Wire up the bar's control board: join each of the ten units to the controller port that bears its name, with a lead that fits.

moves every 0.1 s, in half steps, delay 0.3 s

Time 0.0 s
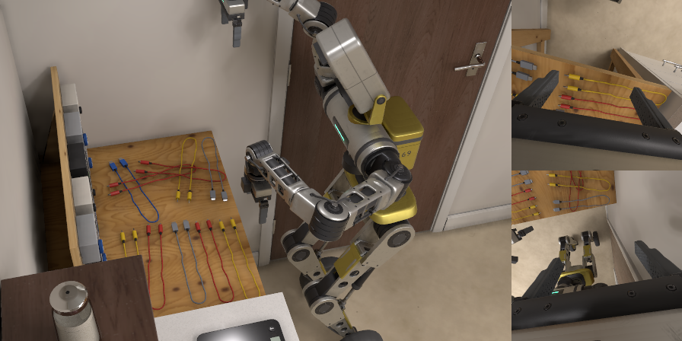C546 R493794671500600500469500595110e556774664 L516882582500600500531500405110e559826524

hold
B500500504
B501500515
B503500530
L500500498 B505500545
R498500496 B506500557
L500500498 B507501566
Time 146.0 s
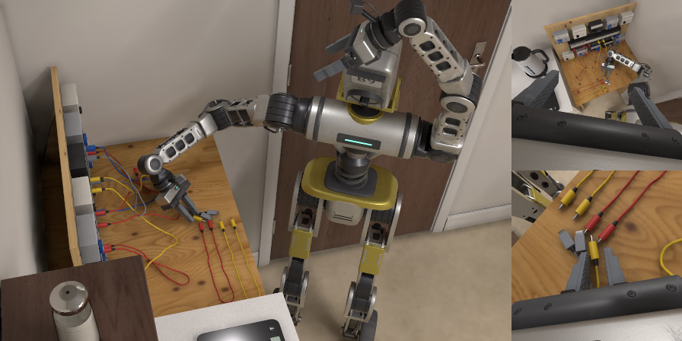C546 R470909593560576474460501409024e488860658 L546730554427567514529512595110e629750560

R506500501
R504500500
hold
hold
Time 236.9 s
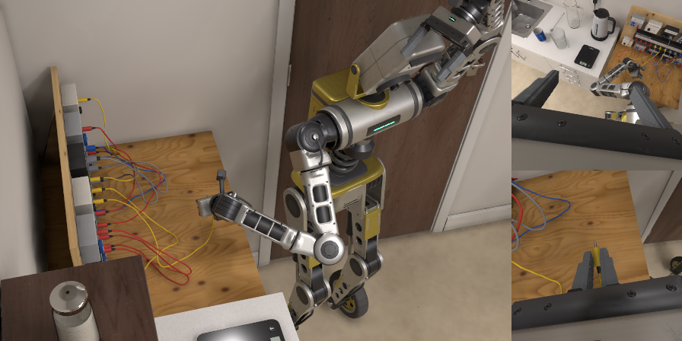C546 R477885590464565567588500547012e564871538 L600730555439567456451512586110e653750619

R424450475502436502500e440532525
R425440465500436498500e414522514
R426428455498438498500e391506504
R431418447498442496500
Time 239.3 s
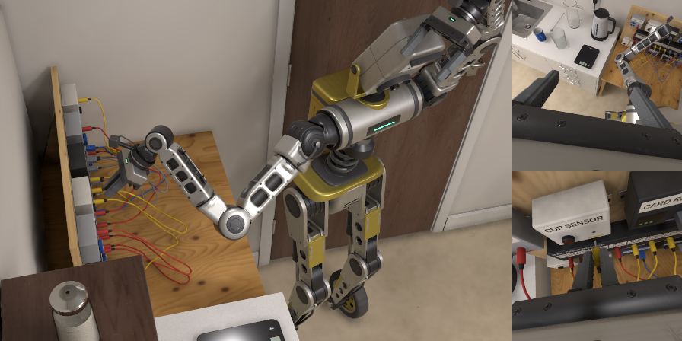C546 R414844557435574482473500596012e499851541 L600731555439567456451512586110e654750619

R474498494
R465500491
R459504488
R467508489 L488500497
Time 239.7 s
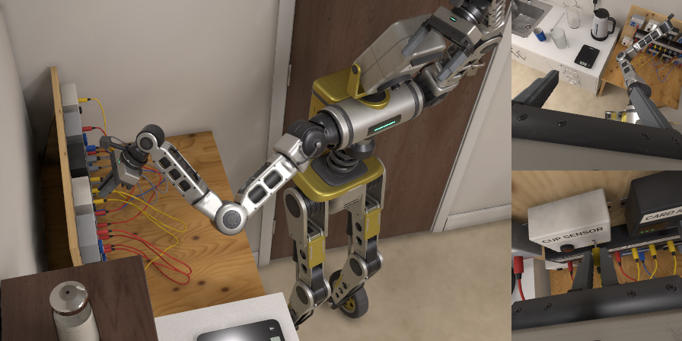C546 R411844556438576483473500596012e496848542 L601730556439566456451512586110e654750619

L490500497
R486508495
R496506498
R498506498
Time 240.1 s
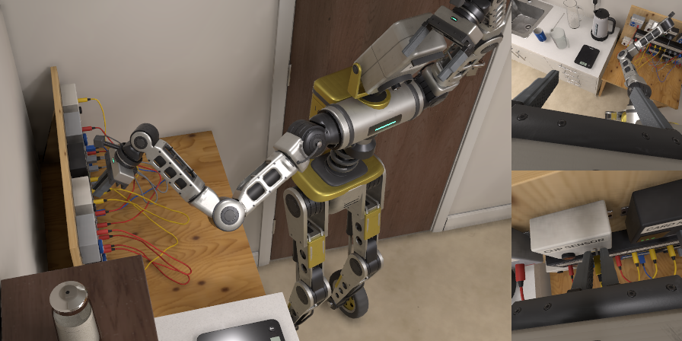C546 R408843556438577483473500596012e494845542 L601730556439566456451512586110e653750619

R500506498 L498500500
hold
hold
hold
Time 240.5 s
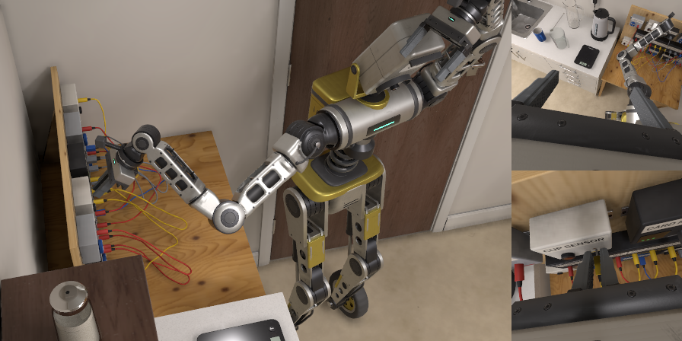C546 R408844556436575482473500596012e495847542 L600730555439567456451512586110e653750619

R500500500500502500500
R512490503500506500500
R525480508500510500500
R545470514500516500500
R563466518500526502500
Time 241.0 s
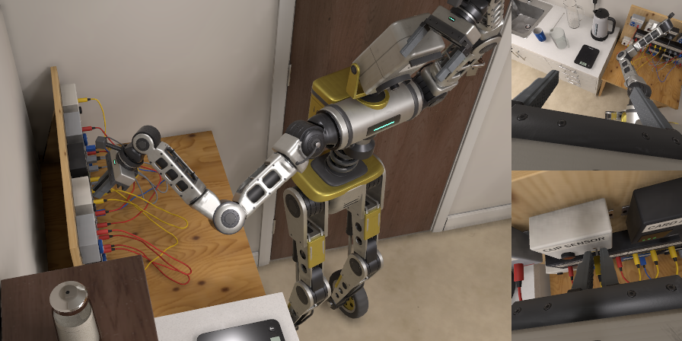C546 R409844555436575483474500596012e496847542 L600730555439567456451512586110e654750619

R582478524500540502500
R598500529500550502500e552542481
R602524531500558502500e578542465
R600540531500560502500e599536455
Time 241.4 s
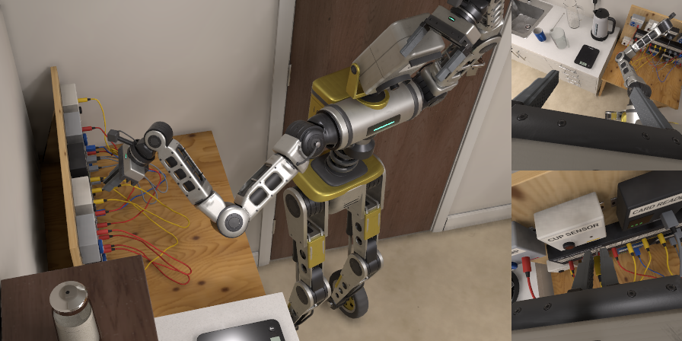C546 R417838558434574491486500599012e498850541 L600730556439567456451512586110e654750619

R595552533500558502500e610530458
R591560534502556502500e606538480
R587566538504552502500e596550505
R581570542504546502500e591554520
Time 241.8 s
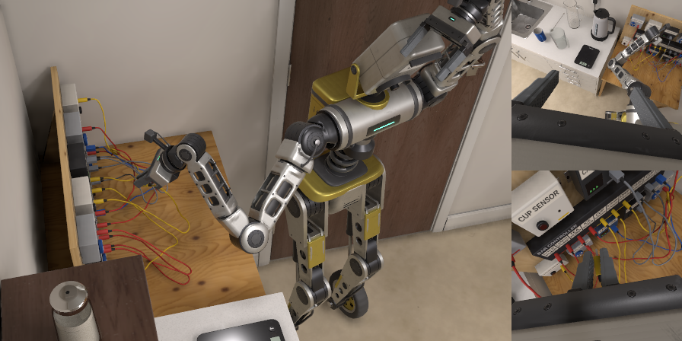C546 R438842565434573517525500597012e514859534 L600730555439567456451512586110e653751619

R570576549504538502500e588550530
R564580552504532502500e585546538 L500500500
R556584549504528502500e584542544
R548590545504524502500e584536548
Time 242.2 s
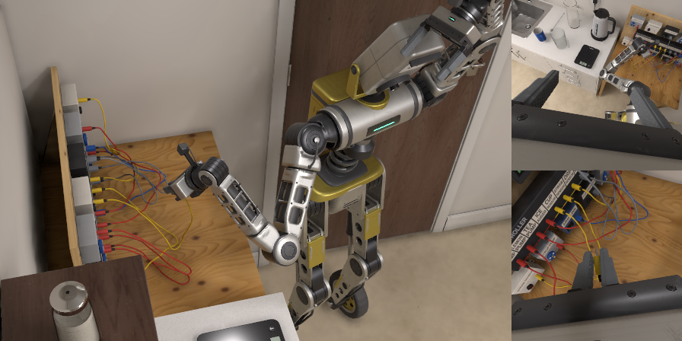C546 R458857574444571543561500579012e539871535 L600730555439567456451512586110e653750619

R539596538504520502500
R529600529502516502500
R517600516502512502500
R507594507502510502500
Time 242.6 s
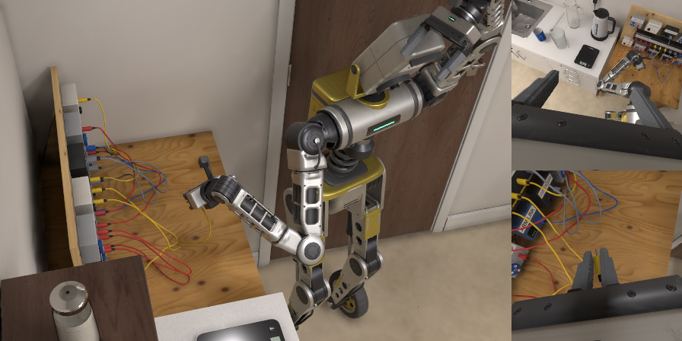C546 R469876584452568555575500566012e557879545 L600730555439567456451512586110e654750619

R504576500
R502558500500504500500
R500542500
R500534498e505508516
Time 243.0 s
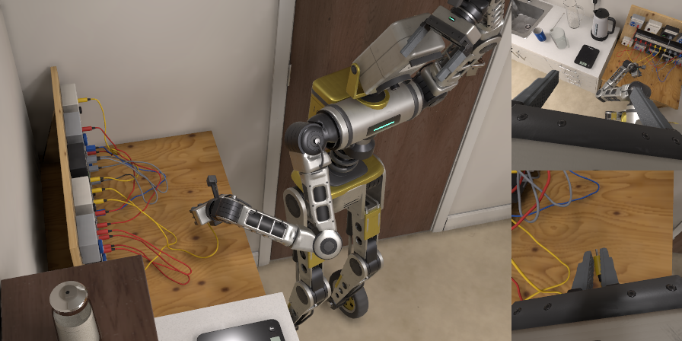C546 R472894587456566560581500559012e565880551 L600730555439567456451512586110e654750619

R500530498e505508516
R500526500e505504511
R500520500
R500514500
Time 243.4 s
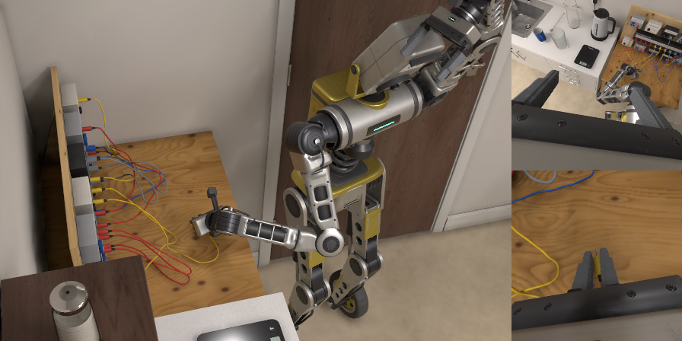C546 R473905587457566561582500558012e567882555 L600730555439567456451512586110e653750619

R500506500
hold
hold
R500500500500500500510
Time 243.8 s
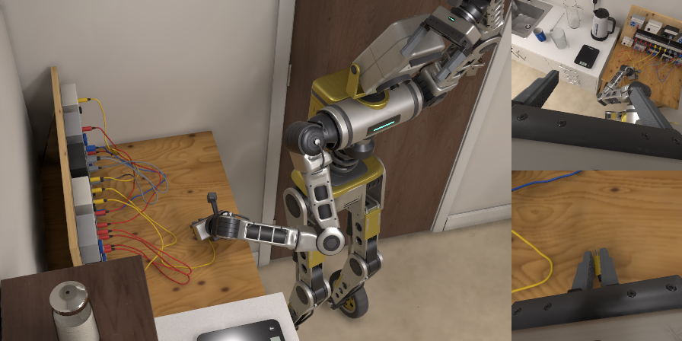C546 R473909587457566561582500558012e568882556 L600730555439567456451512586110e654750619

R500500500500500500507
hold
hold
R500500498
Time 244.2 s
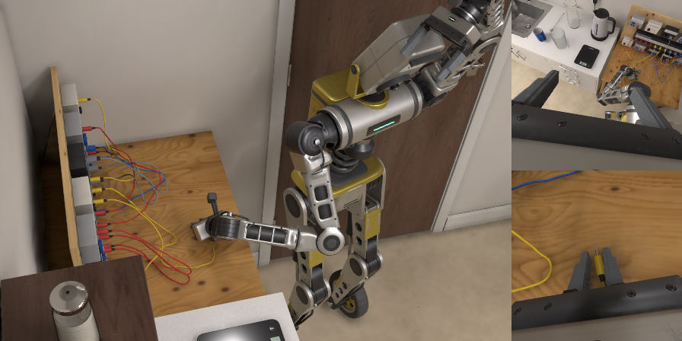C546 R473909587457566561582500558019e568882556 L600730555439567456451512586110e654750619

R502502496
R505504492496500498500
R507504489
R507502491496500498500
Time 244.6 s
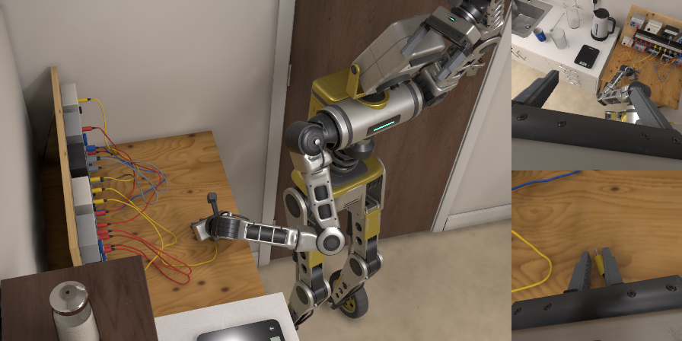C546 R473909587457566561582500558019e568882556 L600730555439567456451512586110e654750619

R507502493496500498500
R502502496
hold
hold
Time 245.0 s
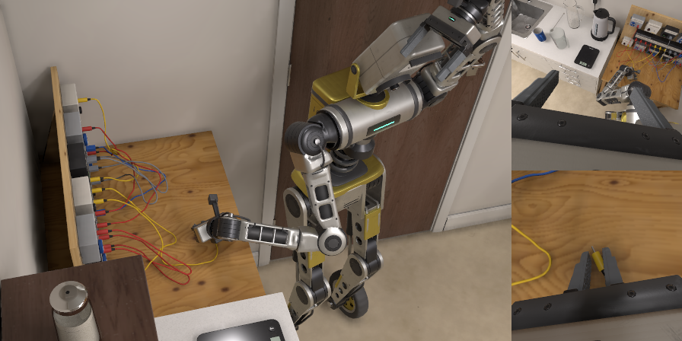C546 R474910585458569559581500558019e569881555 L600730555439567456451512586110e654750619

R500500500
hold
R502500498
R504500496
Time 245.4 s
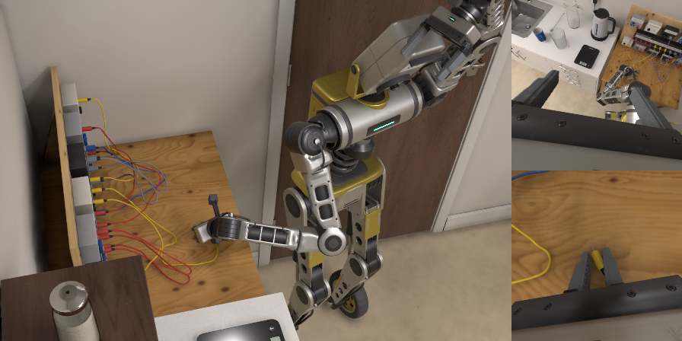C546 R474910585458569559582500558019e569881555 L600730555439567456451512586110e654750619

hold
hold
hold
hold
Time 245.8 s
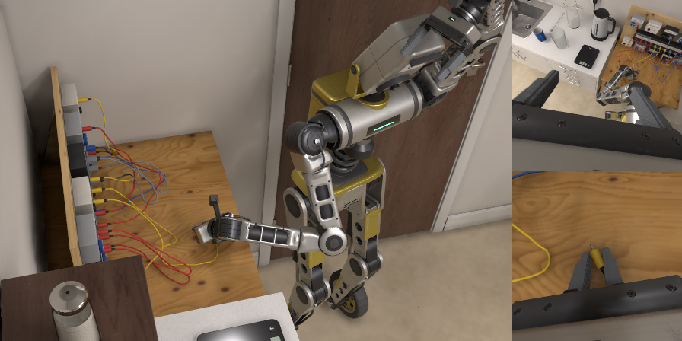C546 R475910584458569559582500558019e569881555 L600730555439567456451512586110e654750619

R500500500500500498481
hold
hold
hold
R500490500500496502500
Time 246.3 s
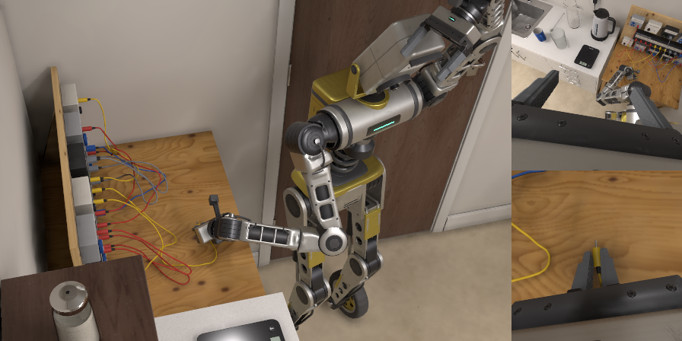C546 R475910584459570559582500558012e569881555 L600730555439567456451512586110e654750619

R500474500502492502500
R498450498504484504500
R492428495508476505500
R475414492509464509500
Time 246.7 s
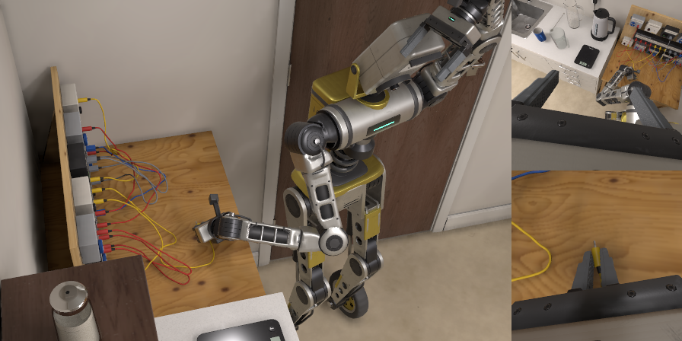C546 R475908584456569558580500560012e570881555 L600730555439567456451512586110e654750619

R449410485511452513500
R428412477511442515500e458532538
R414416472509440515500e434538546
R412418470507440515500e412536544
